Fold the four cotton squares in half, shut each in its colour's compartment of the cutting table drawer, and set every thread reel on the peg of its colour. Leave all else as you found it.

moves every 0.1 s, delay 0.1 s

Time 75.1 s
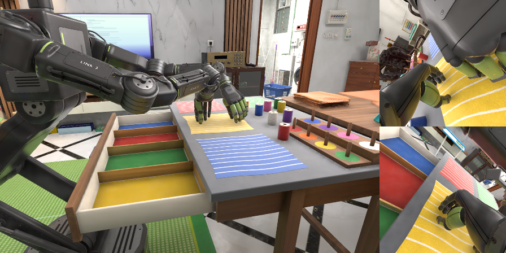C520 R510575470500600502487498599014t515533624i522563626m504560626r488560622l472561610e464531392 L548575473526596504477502597040t515481624i521426625m504425625r488426621l472424609e461527512

R500504497t500494502m500499500
Ri499496499 Li500499500
Ri499496499 L499505501
Ri500498499
Rt500494501
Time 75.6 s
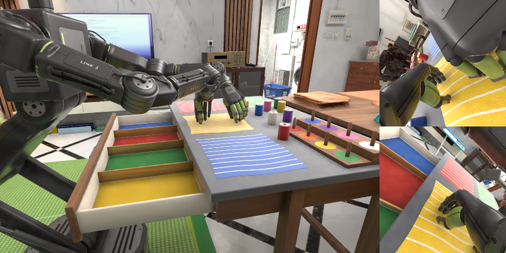C520 R510575470500600502487498599011t515534625i521559625m504560625r488560622l472561610e464531392 L548575473526596503477503597040t515481624i521426625m504425625r488426621l472424609e461527512

Lt500501500
Rt500495501i500501500
R500504497 Li500499500
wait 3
Rt500495500
hold
Li500498500
R500504498 L499504501
hold
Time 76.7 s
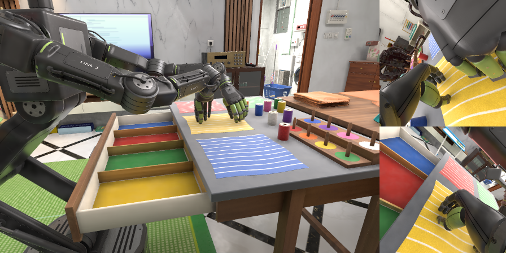C520 R510575470499600502487498599011t515534624i521559625m504559625r488560622l472561610e464531392 L548575473526597503477503597040t515481624i521425625m504425625r488426621l472424609e461527512

hold
Rt500495502
hold
L499505500
Rt500496501
hold
Rt500499500r500495500l501496500
Rt501509497i500496499m500497499r500494500l501495500
Rt502521492i499490496m500494497r500495500 Li501500501
Rt504532485i499484493m500491496
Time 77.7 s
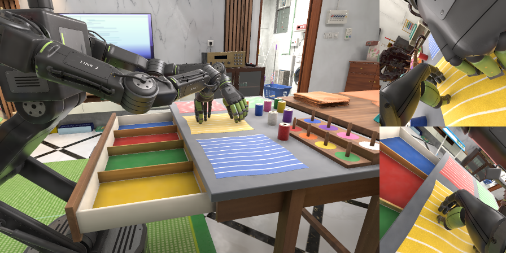C520 R510575469499600501487499599002t516540622i521556624m504557624r488555622l473557610e464531392 L548575473526596503477503597041t515481624i521426625m504425625r488426621l472424609e461527512

Rt504529485i499486494 L499504501
Rt504521489i499488495
R499503499t501493503i500503501m500503502r500499500l500499500 L499505501
Rt502504499i500496499m501500501
Rt501495503i500502501m500503502
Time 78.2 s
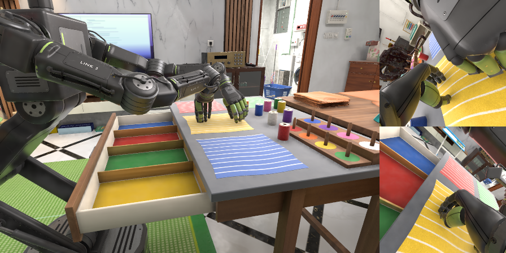C520 R510575469499600502487498599000t515545621i521555623m504554623r488554622l473556610e464531392 L548575473526596503477503597041t515481624i521426626m504425625r488426621l472424609e460527512

Rt500492503i500502502m500503502r500503500l500504500
Ri500503502m500504502 Li500499500
R500504499t501492503i501504503m500505503r500503500
Rt501492503
Rt501491503i501506503
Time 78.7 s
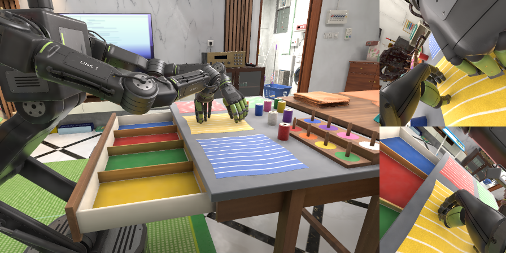C520 R510575469500600502487498599000t515542623i521553625m504555625r488557622l473560610e464531392 L548575473526596503477503597041t515481624i521426626m504425625r488426621l472424609e460527512

R499504499t501491502m500504502 Lt500500501i500498500
Rt501490502i500507502m499505502
Rt501491502i500508502
Rt500492502i500508501 Li500500499
R499504499t500492502 Li500501500
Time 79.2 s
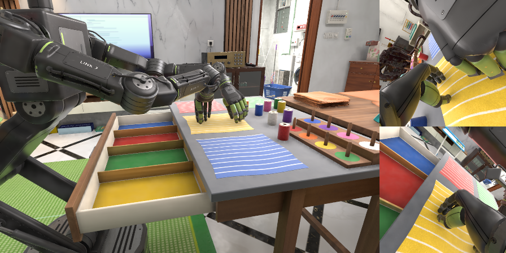C520 R510575469500600502487498599005t515537624i521556626m504557626r488557622l473560610e464531392 L548575473526596503477503597041t515481625i521424625m504425625r488426621l472424609e461527512

Rm500503501
R500504498 L499504501t500500499
R500504498 Li500501500
Ri500502500m500501500
Ri500501500
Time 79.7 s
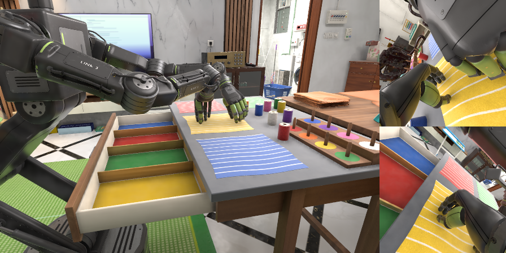C520 R510575470499600502487498599008t515536624i521560626m504559626r488557622l473560610e464531392 L548575473526597503477503597041t515481624i521425625m504425625r488426621l472424609e460527512

L499504501
Ri500497500m500499500 L499505501
Ri500496499 Lt501500500
Rm500498499
hold
Rt500494501
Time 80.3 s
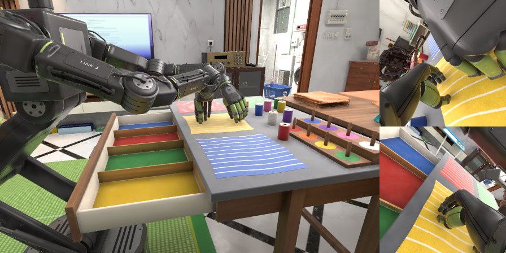C520 R510575470499600502487498599006t515536624i521557625m504557625r488557622l473560610e464531392 L548575473526596503477503597041t515481624i521425625m504425625r488426621l472424609e460527512

Lt501500501i500502500
hold
Rt500495501
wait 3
L499504500
hold
hold
L499505501i500499500
Lt501500500
hold
hold
Rt501496502
L499504500
hold
Li500499500
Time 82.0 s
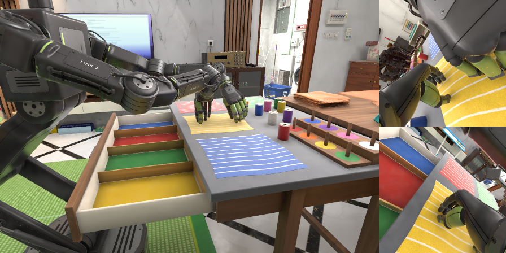C520 R510575470499600502487498599005t515537625i521557625m504557625r488557622l473560610e464531392 L548575473526596503477503597040t515480625i521426625m504425625r488426621l472424609e461527512

L499505500
Lt501501499
hold
Rt500505500i500496500m500496500r500495500l500494500
Rt500506499 L499504501
Rt500508499i500496500m500495500r500494500l500494499 Li501498500
R499504499t500507499i500495500m500495500r500494500l500494499 Lt501500501
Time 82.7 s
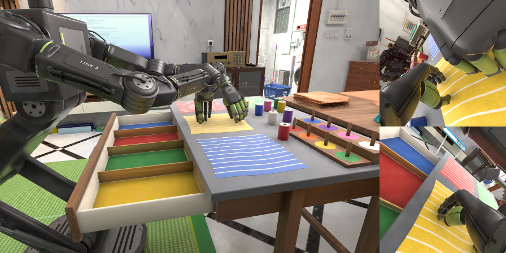C520 R510575469499600502487498599000t515540625i521553625m504553625r488552622l473554610e464531392 L548575473526596503478503597041t515481624i521426625m504425625r488426621l472424609e460527512

R499503500t500502499m500495500r500495500l500495500 L499505501
Ri500495499m500495500
Rt500508498m501499500 Li500499501
Rt502522492i499490496m501497498
Rt504537482i498483492m501493495 L499505500
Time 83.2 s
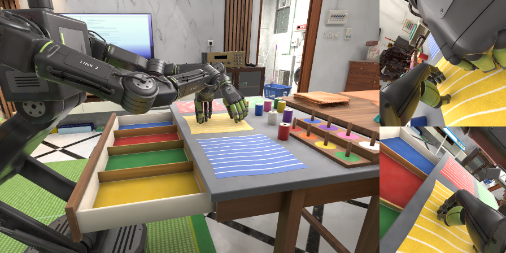C520 R510575469499600501487498599000t515541625i521550625m504549625r488547622l472549610e464531392 L548575473526596503477503597040t515481624i521425625m504425625r488426621l472424609e460527512

Rt507545472i497477487m501490493
Rt507543473
Rt508539475 L499505501
Rt508535477i497478488m503490495
Rt508533478
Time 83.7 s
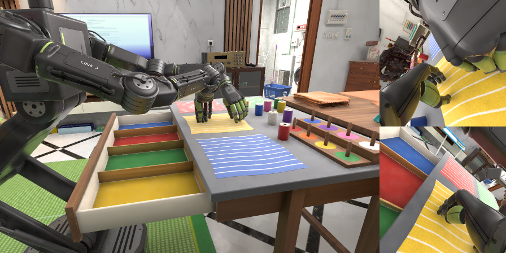C520 R510575469499600502487498599000t513553621i522549625m502549625r488547622l472549610e464531392 L548575473526597503478503597040t515481624i521426626m504425625r488426621l472424609e460527512

L499504501
Rm503489494 Li499499500
hold
hold
hold
Rt508531479 L499505500
hold
hold
L499504501
Li501499500
Li501500500
hold
L499505500
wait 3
L499504501
Rt508529480
hold
Li500501500
hold
L499505500t500500501
hold
hold
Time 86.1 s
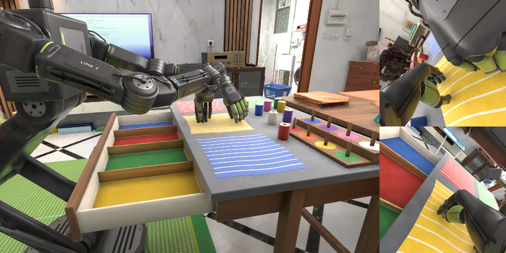C520 R510575469499600502487498599000t513556620i522549625m502549624r488547622l472549610e464531392 L548575473526596503477503597040t515481625i521426625m504425625r488426621l472424609e461527512

L499505501t499500500
hold
L499504501
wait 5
L499505501t499501499
hold
hold
L499504501
Li500499500
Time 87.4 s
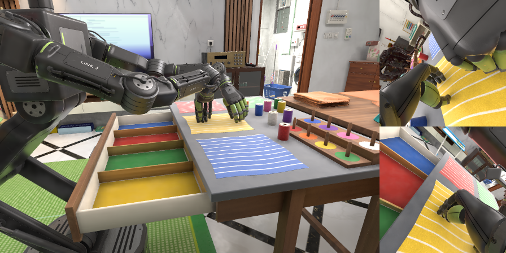C520 R510575469499600502487498599000t513557620i522549625m502548624r488547622l472549610e464531392 L548575473526597503477503597040t515481624i521426625m504425625r488426621l472424609e460527512

hold
hold
L499505500
Lt500500501
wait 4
Li500499501
L499505501
hold
Lt501500500
hold
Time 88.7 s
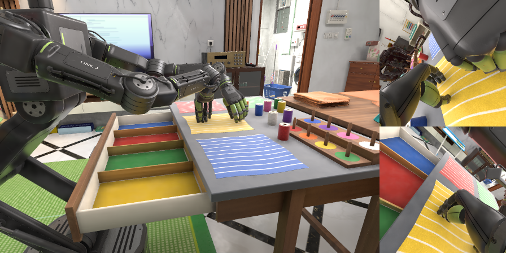C520 R510575469499600502487498599000t513557620i522549625m502548624r488547622l472549610e464531392 L548575473526596503478503597040t515481625i521426626m504425625r488426621l472424609e460527512

hold
hold
hold
Li500498500
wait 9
Lt502500500
hold
Li500498500
hold
Lt502501500
hold
Li500499500
hold
hold
hold
Lt502501501
hold
hold
hold
Li500501500
hold
hold
hold
hold
Li500501500
hold
hold
hold
hold
hold
Lt501501500
hold
hold
hold
hold
hold
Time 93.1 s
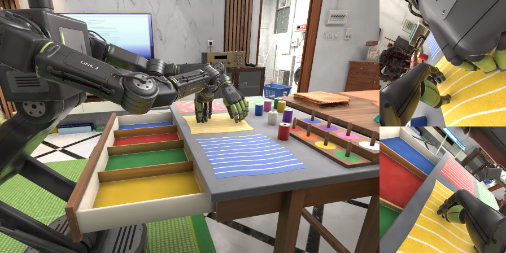C520 R510575469499600502487498599000t513557619i522549625m502548624r488547622l472549610e464531392 L548575473526596503477503597040t515481624i521426626m504425625r488426621l472424609e461527512

hold
hold
hold
hold
Li500500501
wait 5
Li500499499
hold
Li501498499
Li500499500
hold
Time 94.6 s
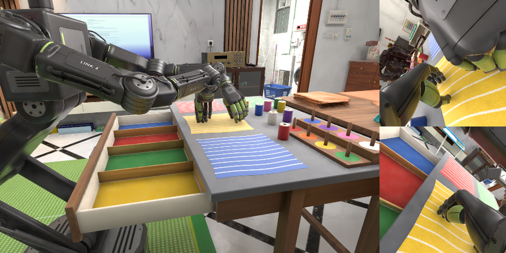C520 R510575469499600502487498599000t513557619i522549625m502548624r488547622l472549610e464531392 L548575473526596503477503597040t515481624i521426625m504425625r488426621l472424609e461527512

hold
Li500501500
hold
hold
hold
hold
Li500501501
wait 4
Lt502500500
hold
Li500499499
hold
hold
Lt502500500
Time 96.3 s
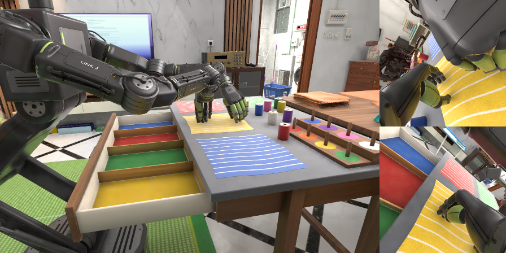C520 R510575469499600502487498599000t513557619i522549625m502548624r488547622l472549610e464531392 L548575473526596503477503597040t515481624i521426625m504425625r488426621l472424609e461527512

hold
hold
hold
Li500500501
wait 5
R499497498t508527482i497479489 L499500500t501506500i500493500m500494500r500494500l500494500
R499493498t506517489i498485492m502494496r500502500l500502500 L498496500t501507500i500492500
R499492499t503490501i500505499m502510501r498516502l498512501 L498494499t501515500i500484499m500488500r500488500l500489500
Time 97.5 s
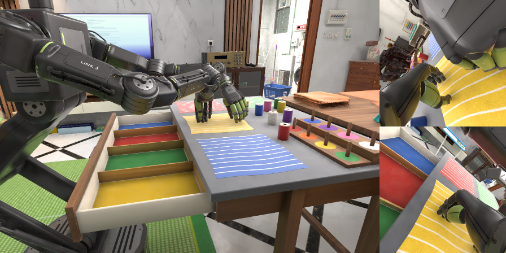C520 R510574469499600501487498599000t513557620i521549625m502548624r488547622l472549610e464531391 L548574473526597503477503597049t516485624i521421626m504421625r488421621l472419609e460527512

R498494500t502483504i500506500m501508501r499507500l499509500 L498494499t499505500i500495500m500496500r500495500l500496500
R499496500t503473505i500515501m500517501r499518500l500521500 L498495499t499512500i500488500m500488500r500487500l501492499
R499497500t501478507i500509502m500508502r501503499l501505499 L498496499t499504500i500497500m500495500r500495500l501497499
R499497500t501467507i499520502m500514501r501514499l501512499 L498497499t499514500i500487500m500485500r500487500l500489496
R500497500t503480506i500511503m501505501r501502499l501500499e503494499 L498497499t500505500i500496500m500495500r500495500l500495498
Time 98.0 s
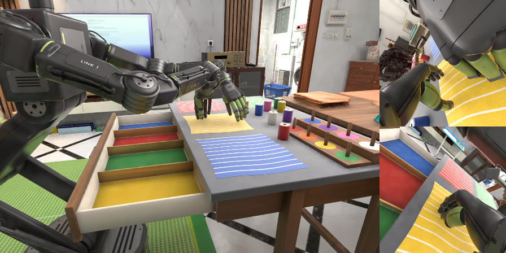C520 R510571469499600502487498599010t514536624i521561625m503561625r487563622l472566609e465530391 L547571473526597503477503597075t515498624i521408626m504408625r488408622l473410609e460526514

R500497499t501481501i500516500m501515500r501510500l500512500e503493499 L498497499t500514499i500487499m500485500r500485500l498485493
R499498498t500477500i500522500m501520501r500521500l500521500 L497497500
Rt500467500i500533500m501534500r500526501l499526498 Li500492498l499493496
Rt500469499i500531499m500529501r500532500l500523494 Ll500496498
Rt500479498m500523499l501513494 Ll500497498
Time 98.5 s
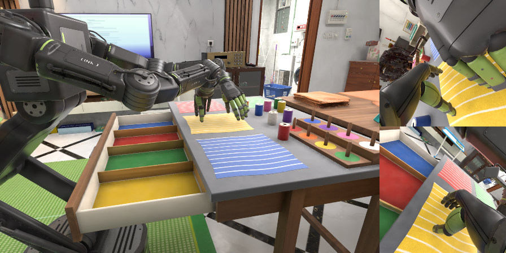C520 R510570469499600502487498599085t515497625i521598626m504596626r487594623l471594608e465528390 L547570473526597503477503597096t515512623i521397625m504394625r487394622l472399604e460526515

Rr500513499l501508496
Rl500507496 Li500497499
hold
hold
hold
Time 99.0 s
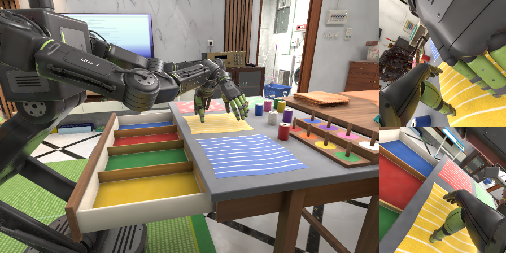C520 R510570469499600502487498599096t515488623i521606624m504606625r488606622l473601604e465528390 L547570473526597503477503597096t515512623i521395625m504394625r487393622l473399604e460526515

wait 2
R498500499 L498500498 B501500500
R495500499 L495500498 B504500500
R493501498 L493501499 B506501500
R492501498 L491502498 B508502500
R489501498 L489501498 B511502500
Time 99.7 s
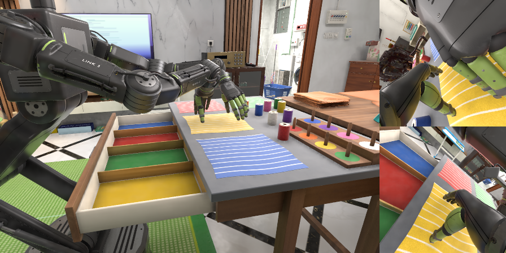C520 R510570469499600502487498599096t515488623i521606624m504606625r488606622l473601604e467530389 L546570473526597503477503597096t515512623i521395625m504394625r487393622l473399604e460528518

R486501497 L487500498 B513502500
R486501496 L486501497 B513502500
R485500496 L484501496 B514502500
R484500496 L484500496 B515502500
R485501497 L486501497 B514502500
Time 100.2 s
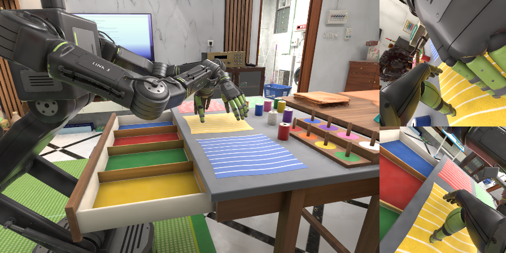C520 R509570469500600502487498599096t515488623i521606624m504606625r488606622l473601604e473534384 L546570473526596503477503597096t515512623i521395625m504394625r487393622l473399604e463532525

R486501497 L486500497 B513502501
R487500497 L487500497 B512502501
R489500497 L489500498 B511501500
R491501498 L491500498 B509501500
R493501498 L493501497 B506501500
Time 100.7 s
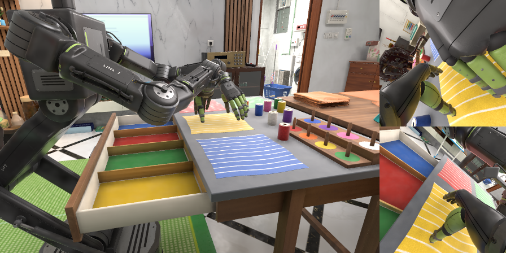C520 R510570469499600502487498599096t515488623i521606624m504606625r488606622l473601604e478536382 L547570473526596503477503597096t515512623i521395625m504394625r487393622l473398604e466534530

L495500498 B504501500
R497500499
L499500500
hold
hold
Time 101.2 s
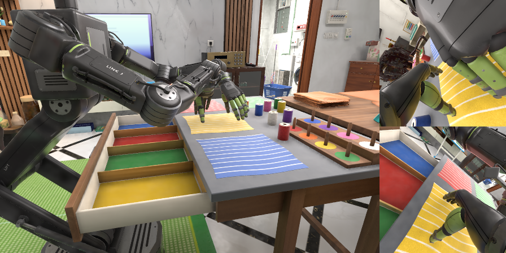C520 R510570469499600502487498599096t515488623i521606624m504606625r488606622l473601604e479536381 L547570474526597503477503597096t515512623i521395625m504394625r487393622l473398604e467535531

hold
hold
hold
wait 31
R499502499 L499501500500500502500
R499503499500499500500 L499502500500501504500
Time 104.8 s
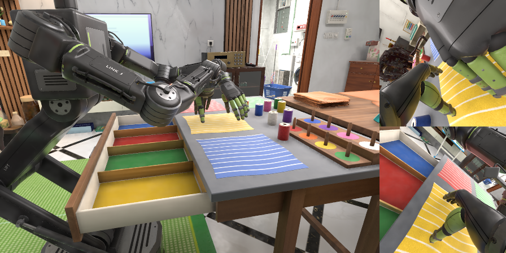C520 R510570469499600502487498599096t515488623i521606624m504606625r488606622l473601604e479537381 L547570474525597503477503597096t515512623i521395625m504394625r487393622l472397603e467534531

R499504498 L500503499499501506500
R499504499500499500500 L500505499499501507500
R499505499500498500500 L499505499499502508500
R498505499 L498504499499502508500
R498505499500499499500 L499503499499502508500
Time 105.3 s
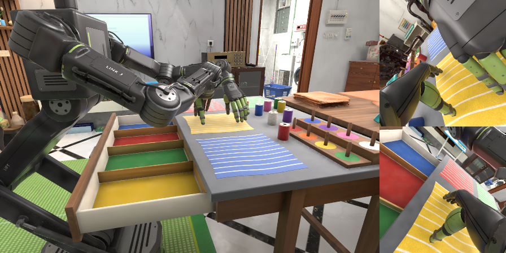C520 R509573469499600501484498599096t515488623i521606624m504606625r488606622l473601604e479537382 L546573473511599501480502598096t515512623i521395625m504394625r487393622l472397603e471532526

R499504499500498499500 L500503500499501508500
R499503498 L501503500499501507500
R498503499 L500503500500501505500
R498502499 L499501499500501502500
hold
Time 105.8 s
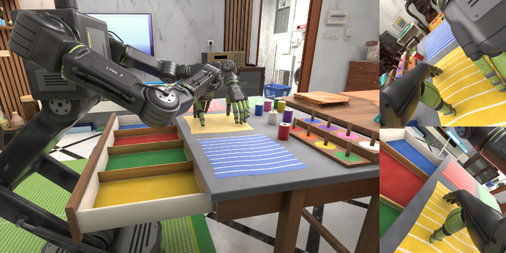C520 R509574469500600501483499598096t515488623i521606624m504606625r488606622l473601604e478538382 L546574474500600499482501598096t515512623i521395625m504394625r487393622l472397603e474530521

hold
hold
hold
hold
L500501500
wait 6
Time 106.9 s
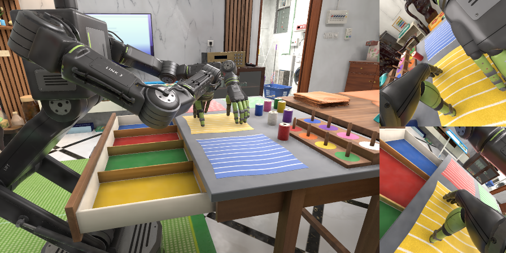C520 R509574469500600501483499598096t515488623i521606624m504606625r488606622l473601604e478538382 L546574474500600499482501598096t515512623i521395625m504394625r487393622l472397603e474530521

L499501499
R499502499 L499502499
R499503499 L499503499
R500504499 L499503499
R500504500 L499503499
R499503500 L499503500
R498503499 L499504500
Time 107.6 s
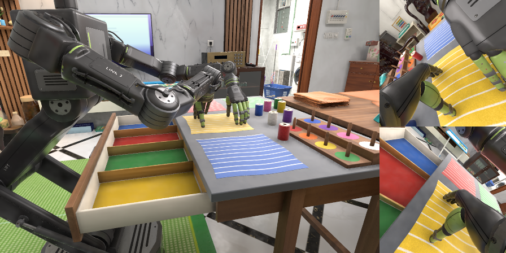C520 R509575469500600501483498599096t515488623i521606624m504606625r488606622l473601604e478538382 L546575474501600499482501598096t515512623i521395625m504394625r487393622l472397603e474530521

R499504499
Rt501500500
L499504499
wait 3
Lm501500500
Rt501501500m501501501
hold
hold
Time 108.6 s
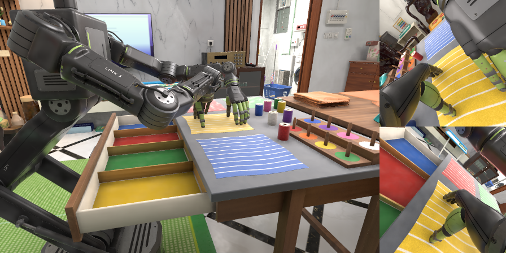C520 R509575469500600502483498598096t515487623i521606624m504606625r488606622l473601604e478539382 L546575474501600498482502598096t515512623i521395625m504394625r487393622l472397603e474530521

Rt501501500 Lm500500501
R498505500m500501500
Rt501501500 Lt500499500
hold
Rt501502500m500502500
hold
Rt501503501
Rt501503501
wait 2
Rt500503501
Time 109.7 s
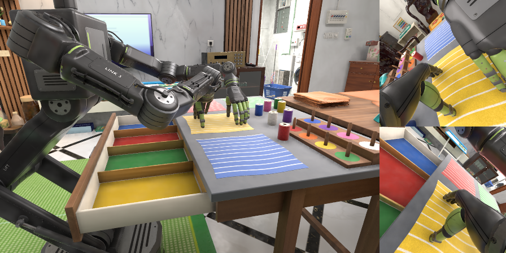C520 R509575469500600502483498599096t516489623i521606624m504606625r488606622l473602604e478539382 L546575474501600498482502598096t515512623i521395625m504394625r487393622l472397603e474530521

hold
Lm500499500
hold
Rm500502500
hold
Rt500503500 Lm500499501
hold
Rm500503500
hold
hold
hold
Lm500498500
hold
hold
hold
hold
Lm500498499
hold
Rt499502501 Lt500501500
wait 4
L499504500m501498501
R499504499500499501500 L499504500500500500500
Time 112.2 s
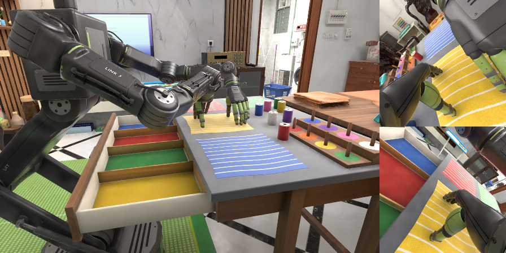C520 R509575469500600502483498599096t515491623i521606624m504606625r488606622l472603603e478539382 L546575474501600499482502598096t515512623i521395625m504394625r487393622l472397603e474530521

hold
Rm500502500 Lm500498500
L499505500t500500499
Rm500501500
Rt499504501i500497501m500497501r500497500l500499500 Lt500496500i500502500m500502500r500503500l500501501
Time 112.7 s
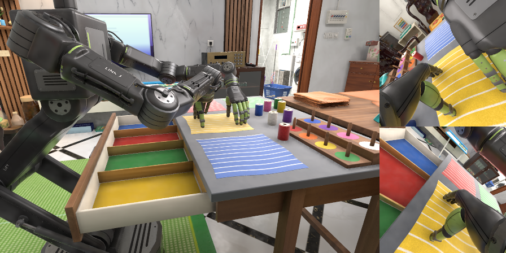C520 R509575469499600502482498598096t515491623i521606624m504608625r488606622l472603603e478538382 L546575474501600498482502598096t515512622i521395625m504393625r487393622l472397603e474531521

Rm500496501 L499504499t500494501m500503500
Rm500495500 Lt500493502m500504500
Rm500495500 Lt500494502
Rm500494500 L499505500i500497499m500504501
Li500496499m500504501
